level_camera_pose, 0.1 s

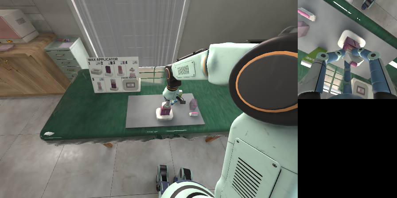R 134 533 369, 6 100 -1, -100 6 -4, 21, tips 0 -15 146, 18 10 145, -18 11 145. Base. Camera 1464, 0 79 61, 100 0 0
R533633342506600499400506496021t500500500i500500500m500500500 B500500500

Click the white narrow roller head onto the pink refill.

R533633342506600499400506496006t500511495i475493487m524492488
